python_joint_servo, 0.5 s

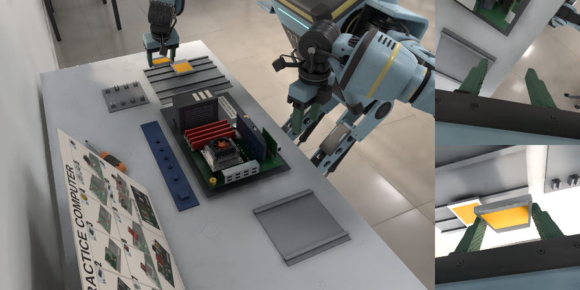R joints 133 36 -107 98 -92 96 -31, 536 -251 92, 1 -34 -94, 100 1 1, 69. L joints 138 81 -88 134 107 -102 -15, 345 348 181, 0 0 -100, -94 -35 0, 60. Torso joints 358. Base. Camera 811 910 732, -29 -69 -66, -92 40 -2
right.servo_j([2.320, 0.632, -1.869, 1.705, -1.604, 1.674, -0.534])
right.gripper.move(0.069)
left.servo_j([2.417, 1.412, -1.529, 2.339, 1.859, -1.786, -0.258])
left.gripper.move(0.060)
torso.move(0.358)
base.move(0.000, 0.000, 0.000)

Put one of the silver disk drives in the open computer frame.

right.servo_j([2.288, 0.684, -1.780, 1.726, -1.524, 1.574, -0.549])
right.gripper.move(0.058)
